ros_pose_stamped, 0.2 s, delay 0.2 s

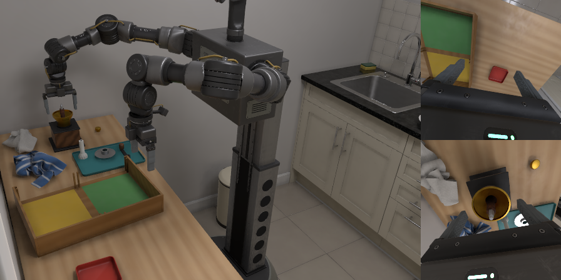R 595 -542 179, 0 0 -100, -100 5 0, 110. L 538 233 326, 0 0 -100, 0 100 0, 110. Base. Camera 969 1256 1010, -48 -73 -49, -85 53 5
right_pose: {position: {x: 0.5951, y: -0.5416, z: 0.1791}, orientation: {x: 0.690, y: -0.724, z: -0.001, w: 0.000}}
right_gripper: {position: 0.1100}
left_pose: {position: {x: 0.5384, y: 0.2327, z: 0.3262}, orientation: {x: 0.000, y: -1.000, z: 0.000, w: 0.000}}
left_gripper: {position: 0.1100}
base: {forward: 0.0000, left: 0.0000, turn_left: 0.000}

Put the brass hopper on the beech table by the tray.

right_pose: {position: {x: 0.5949, y: -0.5419, z: 0.1535}, orientation: {x: 0.690, y: -0.724, z: 0.000, w: 0.001}}
left_pose: {position: {x: 0.5384, y: 0.2328, z: 0.3262}, orientation: {x: 0.000, y: -1.000, z: 0.000, w: 0.000}}
